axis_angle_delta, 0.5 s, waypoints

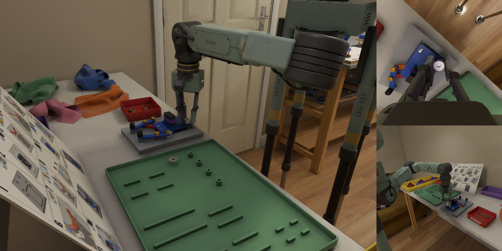R 499 -255 55, 0 0 -100, -35 94 0, 22. Camera 1118 265 436, -68 -57 -45, -64 76 1

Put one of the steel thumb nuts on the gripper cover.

position: 0.0 0.1 -0.1; rotation: 0.00 0.00 -1.00 65.2; gripper: 1.3
